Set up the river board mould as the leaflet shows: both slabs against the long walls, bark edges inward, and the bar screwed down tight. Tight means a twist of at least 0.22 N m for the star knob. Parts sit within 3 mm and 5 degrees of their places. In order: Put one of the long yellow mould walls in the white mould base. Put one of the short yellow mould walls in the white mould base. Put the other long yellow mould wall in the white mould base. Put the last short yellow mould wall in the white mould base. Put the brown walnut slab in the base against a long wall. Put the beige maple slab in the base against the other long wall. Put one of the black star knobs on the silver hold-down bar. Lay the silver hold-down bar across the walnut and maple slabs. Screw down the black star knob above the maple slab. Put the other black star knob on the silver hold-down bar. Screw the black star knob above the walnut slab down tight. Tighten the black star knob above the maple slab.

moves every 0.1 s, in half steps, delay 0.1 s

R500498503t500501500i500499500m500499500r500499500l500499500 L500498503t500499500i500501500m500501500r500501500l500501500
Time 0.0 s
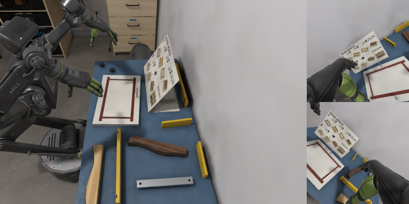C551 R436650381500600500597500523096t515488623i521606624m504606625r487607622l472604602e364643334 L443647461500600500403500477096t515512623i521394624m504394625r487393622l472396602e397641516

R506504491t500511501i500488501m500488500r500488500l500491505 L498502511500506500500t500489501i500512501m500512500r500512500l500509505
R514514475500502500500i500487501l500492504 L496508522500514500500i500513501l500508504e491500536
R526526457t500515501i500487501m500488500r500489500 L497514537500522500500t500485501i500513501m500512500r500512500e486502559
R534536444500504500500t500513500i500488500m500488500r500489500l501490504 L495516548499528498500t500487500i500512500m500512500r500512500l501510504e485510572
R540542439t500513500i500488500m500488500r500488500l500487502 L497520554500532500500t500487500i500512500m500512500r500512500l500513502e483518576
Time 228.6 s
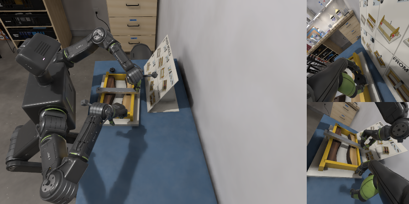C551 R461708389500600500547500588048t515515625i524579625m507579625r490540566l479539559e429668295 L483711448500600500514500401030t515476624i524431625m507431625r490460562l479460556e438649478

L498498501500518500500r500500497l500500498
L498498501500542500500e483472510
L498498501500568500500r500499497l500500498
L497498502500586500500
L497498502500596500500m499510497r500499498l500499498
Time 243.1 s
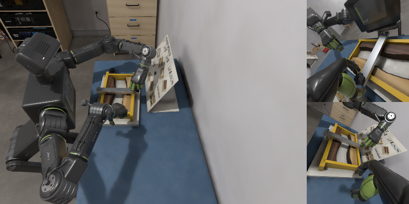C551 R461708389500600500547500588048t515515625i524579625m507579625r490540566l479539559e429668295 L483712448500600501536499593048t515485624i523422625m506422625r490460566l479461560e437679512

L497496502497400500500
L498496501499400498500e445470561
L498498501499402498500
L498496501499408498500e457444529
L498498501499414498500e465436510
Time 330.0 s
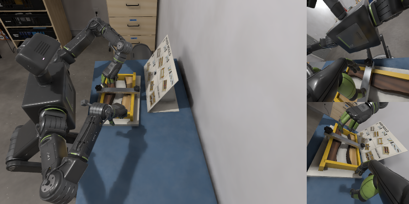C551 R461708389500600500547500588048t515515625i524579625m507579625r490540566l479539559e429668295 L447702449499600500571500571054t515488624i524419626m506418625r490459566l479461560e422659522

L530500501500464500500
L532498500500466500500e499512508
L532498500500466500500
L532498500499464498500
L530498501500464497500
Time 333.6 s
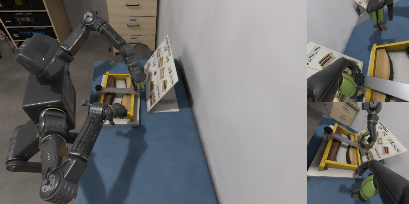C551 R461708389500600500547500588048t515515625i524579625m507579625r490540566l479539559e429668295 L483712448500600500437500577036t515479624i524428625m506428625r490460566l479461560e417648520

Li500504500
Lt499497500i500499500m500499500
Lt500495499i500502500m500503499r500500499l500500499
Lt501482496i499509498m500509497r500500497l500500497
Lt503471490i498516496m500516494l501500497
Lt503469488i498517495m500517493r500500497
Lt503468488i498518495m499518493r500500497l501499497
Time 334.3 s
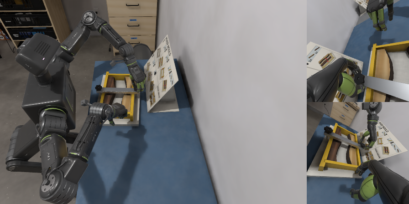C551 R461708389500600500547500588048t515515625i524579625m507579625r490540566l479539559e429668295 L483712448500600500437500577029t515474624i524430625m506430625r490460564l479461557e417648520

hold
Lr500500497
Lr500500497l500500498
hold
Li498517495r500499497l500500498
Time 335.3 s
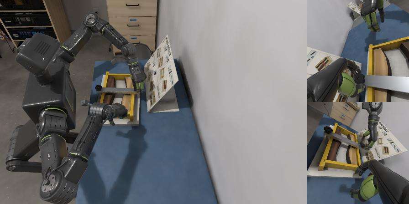C551 R461708389500600500547500588048t515515625i524579625m507579625r490540566l479539559e429668295 L483712448500600500453500588028t518474624i523430625m505432625r490458557l479459552e420654522

L494500502499534498500t499469488i498518495m500515495r499499499l500499499
L494498502498528501500e515520497
L496498501498522501500
L496500501500512500500
Lt497469488i499519494m501515494r500499500
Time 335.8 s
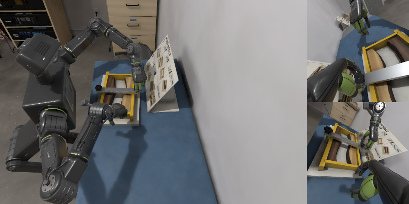C551 R461708389500600500547500588048t515515625i524579625m507579625r490540566l479539559e429668295 L483712448500600499473501596028t519474624i523429626m505433625r490458556l478458551e423659522

L496498501
hold
L496498501500502500500t496469488
L496500501500508500500
L496500501500516500500
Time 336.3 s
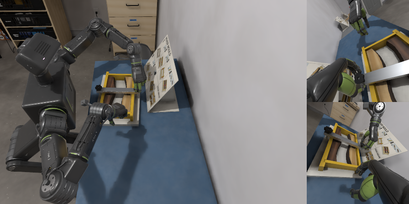C551 R461708389500600500547500588048t515515625i524579625m507579625r490540566l479539559e429668295 L483712448500600499474501597027t519474624i525431625m506432625r490457556l478458551e423660522

L496500501501524502500
L497498500501528502500t495469488i497516495
L496500501500530500500
L496500501499530498500
L497500500500524500500e514508485
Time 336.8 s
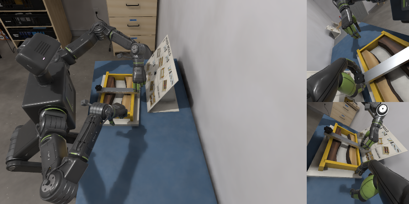C551 R461708389500600500547500588048t515515625i524579625m507579625r490540566l479539559e429668295 L483712448500600500497500600027t519474624i524431625m505432625r490457556l478458551e427664520

L497500500500518500500t493469488
L497498500500512500500
hold
hold
L498500501500510500500
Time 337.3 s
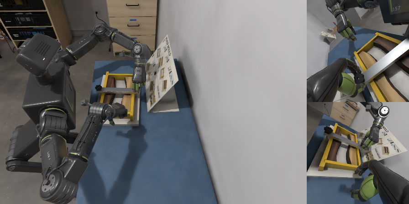C551 R461708389500600500547500588048t515515625i524579625m507579625r490540566l479539559e429669295 L483712448500600500508500600027t519474624i524432625m505433625r490457556l478458551e429665517

L497498502500518500500t492469488
L497498500500526500500
L497500500500532500500
L497498500500534500500t491469488i499515496e521506475
L497498500500534500500
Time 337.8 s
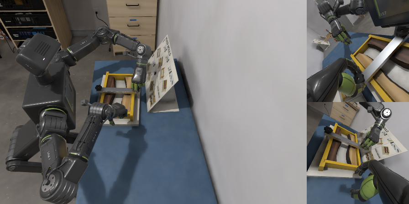C551 R461708389500600500547500588048t515515625i524579625m507579625r490540566l479539559e429669295 L483712448500600500527500596026t519474624i523432625m505433625r490457556l478458551e433668514

L497500500500528500500
L497498500500522500500t489469487i498513496
hold
hold
L497498500500508500500
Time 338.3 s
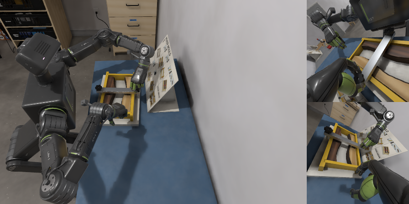C551 R461708389500600500547500588048t515515625i524579625m507579625r490540566l479539559e429668295 L483712448500600500543500590025t519473624i525433625m505433625r490457556l478458551e436669510

L497498500500512500500
L497498500500514500500t488470487
L496500498500516500500
L496500498500516500500
L497498500500512500500
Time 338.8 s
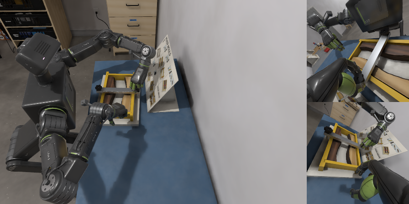C551 R461708389500600500547500588048t515515625i524579625m507579625r490540566l479539559e429668295 L483712448499600500552501585025t519473624i525434624m505433625r490457556l478458551e438670507

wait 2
Lt494477492i498509497m501512495
Lt496492498i499503499m501504498
Lt500501500i500499500m500499500
Lt499503500i500497500m500497500
L497500500t499504500i500495500m500495500
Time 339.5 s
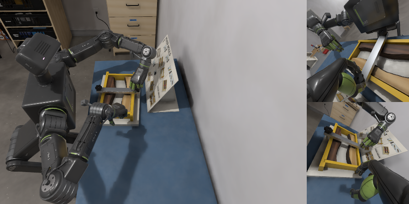C551 R461708389500600500547500588048t515515625i524579625m507579625r490540566l479539559e429668295 L483712448499600500554501584027t521475624i524433624m505432625r490457556l478458551e438670507

Lt496517500i500483501m500483500r500502503l500502504
L498498501499502498500t494518500i500486501m501485500r500503504l500501503
Lt495514500m501490500r500502507l501502506
Lt497503500r500500504l501501504
Li499499500r500500503l500500503
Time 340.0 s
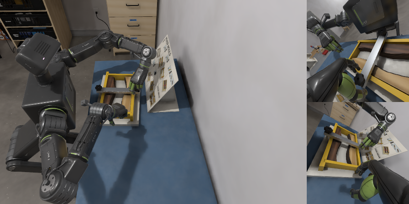C551 R461708389500600500547500588048t515515625i524579625m507579625r490540566l479539559e429668295 L483712448500600499555501583061t516493624i524417626m506416625r490460560l478460554e438670507

Lt500497500r500500502l500500502
Lr500501503l500500502
Lr500500502
Lr500500502
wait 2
R495490496 L498476501e497482492
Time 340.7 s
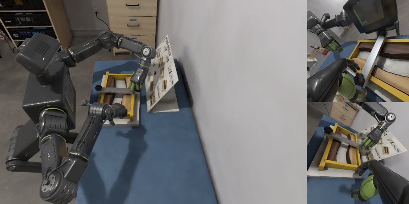C551 R461708389500600500547500588048t515515625i524579625m507579625r490540566l479539559e429668295 L483712448500600499555501583060t515491624i523416626m506416625r490460566l478461559e438670507

R494484492 L497452502502498499500
R495480489500498500500 L495438503502492499500
R496480491 L496438508500484500500
R496480491500498500500 L491446519498476501500
R496480491499496498500 L485454530500472500500
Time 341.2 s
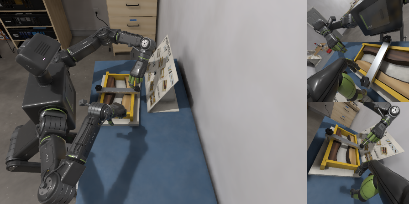C551 R460703386500600500545500589048t515515625i524579625m507579625r490540566l479539559e427670294 L482698449500600500546500589060t515491624i523416626m506416625r490460566l479461559e435663508

R494480492 L478458548500470500500e462490554
R494482492500498500500 L471460560500470500500
R496482491 L470468568500470500500
R495482489500498500500 L468474575500472500500
R495480489 L464480577500474500500e437498557
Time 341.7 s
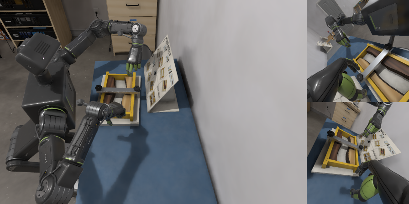C551 R459699383500600500544500590048t515515625i524579625m507579625r490540566l479539559e426671293 L476689464500600500521500598060t515491624i523416626m506416625r490460566l479461559e425661521

R493480490498498501500 L464484580500476500500
R494480492 L463488578500478500500
R494482492500496500500 L464492577500480500500e439508541
R495482489 L468494572500482500500
R495484489500498500500 L471494565501484502500
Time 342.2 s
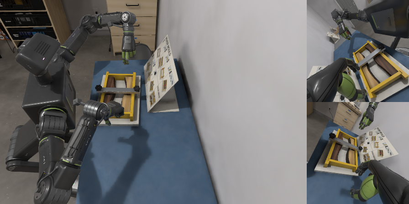C551 R458694380500600500541500591048t515515625i524579625m507579625r490540566l479539559e424672292 L466686487501600500498500600060t515491624i523416626m506416625r490460566l479461559e404663537

R498490494 L477494551501488502500
L484496536500492500500
R499498498 L492498520
hold
hold
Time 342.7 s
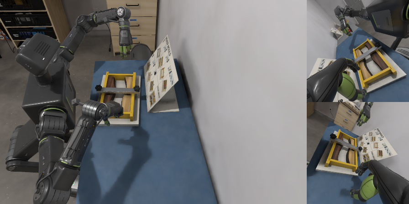C551 R458693379500600500541500591048t515515625i524579625m507579625r490540566l479539559e424672292 L462686496500600500491500600060t515491624i523416626m506416625r490460566l479461559e398665540

hold
hold
hold
L499498498
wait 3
L508498480500502500500t500496500i500501500m500501500
L519500457500504500500t500490500i500504500m500504500r500500498l500500499e526486484
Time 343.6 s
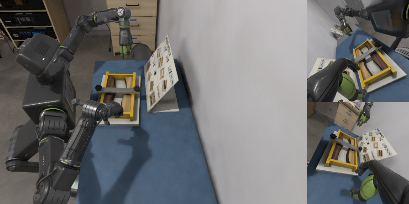C551 R458693379500600500541500591048t515515625i524579625m507579625r490540566l479539559e424672292 L463686495500600500491500600060t515491624i523416626m506416625r490460566l479461559e399665540

L526506440500508500500t500496500i500502500m500502500r500500499l501500500
L529512430500508500500t500490499i500506499m500506499r500500498l500500499
L529518427500508500500t500504500i501500500m500501500r500500501l500500501
L529520427500510500500i500499500e547492469
R498498501 L528524429499510498500
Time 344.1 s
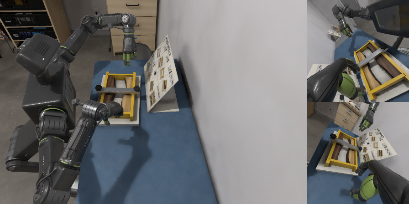C551 R458693379500600500541500591048t515515625i524579625m507579625r490540566l479539559e424672291 L470689477500600500499500600048t515483624i524420625m506420625r490460565l478461559e412662532

L527526431499510498500
L527530431499510498500e546502462
L527532431500510500500
L526534433500508500500
L525534435499508498500
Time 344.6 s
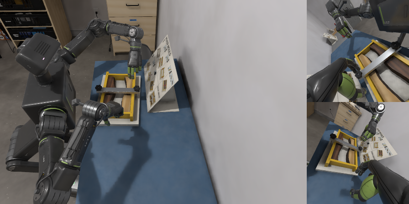C551 R458693379500600500541500591048t515515625i524579625m507579625r490540566l479539559e424672291 L478696459500600500508500600054t515488624i523419625m506419625r490460566l478461560e423662523

L521540450499506498500e534514468
L514546468499504498500
L505544487
L500534500
L498516504
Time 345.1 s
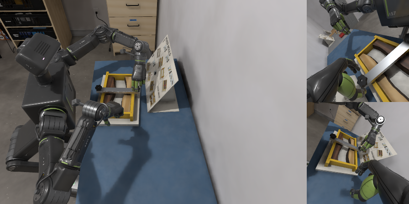C551 R458693379500600500541500591048t515515625i524579625m507579625r490540566l479539559e424672291 L483709447500600500513500599054t515488624i523419625m506419625r490460566l478461560e431668517

hold
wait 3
L497498502
hold
hold
L500504503t500495500i500505500m500504500
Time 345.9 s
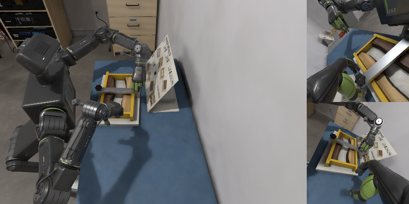C551 R458693379500600500541500591048t515515625i524579625m507579625r490540566l479539559e424672291 L483711448500600500513500599054t515488624i523419625m506419625r490460566l478461560e431669517

L501508504
L501506504t500498500i500501500m500501500
Lt500492499i500503499m500503499r500500499l501500499
Lt500501500i501500500m501500500r500500501l501500500
Lt500494500i500504500m500503500r500500499l500500499
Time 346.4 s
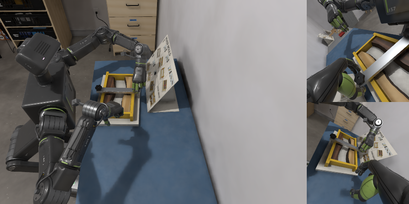C551 R458693379500600500541500591048t515515625i524579625m507579625r490540566l479539559e424672291 L484712448500600500513500599042t515481624i524424625m506424625r490460565l479461559e431669517

Li500504501m500504501r500500501l500500501
Lt500496500i500505500
Lt500497500i500505500m500505500
Lt500497500i500506500m500505500
Li500501500m500506500
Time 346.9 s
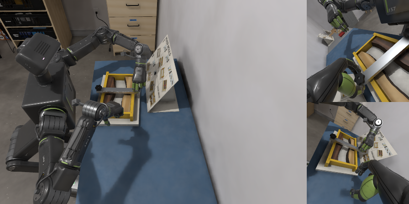C551 R458693379500600500541500591048t515515625i524579625m507579625r490540566l479539559e424672291 L484712448500600500513500599034t515477624i524428625m506428626r490460566l479461560e431669517

Lt500497501m500500499
Lt500495499i499505499m500503498r500500499l500500499
Lt501482495i499512497m500509496r500500497l500500498
Lt502472490i498518495m500517494l500500497
Lt503469488i498519494m499518493r500500497
Li498519495m499518494r500500497l501499497
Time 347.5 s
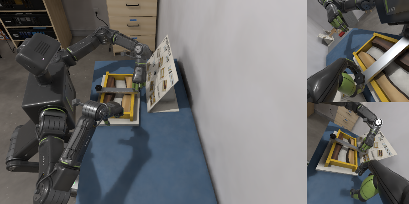C551 R458693379500600500541500591048t515515625i524579625m507579625r490540566l479539559e424672291 L484712448500600500513500599029t515474624i524430625m507430625r490460563l479461557e431669517

Lr500500497
Lr500500497l501499498
Lr500500497l500500498
hold
L497498502r500499497l500500498
L497498502500492500500e494490502
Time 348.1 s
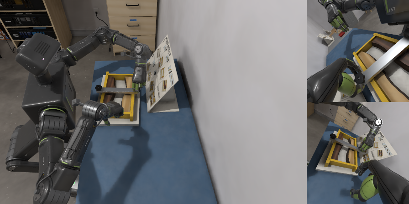C551 R458693379500600500541500591048t515515625i524579625m507579625r490540566l479539559e424672291 L484712448500600500513500599028t515474624i524431626m506430625r490460559l479460553e431669517

L497498502500482500500
L497498502500474500500r500499498l500499498
L498498504500466500500
L500498503500464500500t507469488m499518493
L500498503500464500500t509469488i497516495r499498499
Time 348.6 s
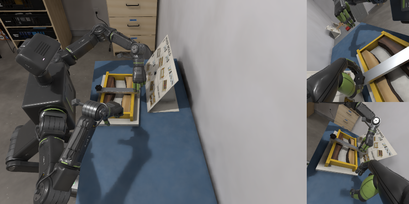C551 R458693379500600500541500591048t515515625i524579625m507579625r490540566l479539559e424672292 L483712448500600500491500600028t511474624i525433625m506430626r490458556l478459551e428667520

L500496503500464500500e477472512
L500496503500464500500t512469488
L500496503500470500500
L500496503499478498500t515470488i495517494
L500496503500488497500t517470488
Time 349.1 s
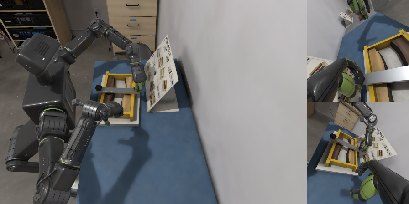C551 R458693379500600500541500591048t515515625i524579625m507579625r490540566l479539559e424672292 L483712448499600499463500593025t507472623i526433625m506431625r490457556l478458551e423662523

L498496501502494499500
Lt519470488
hold
L500496503t520469487
hold
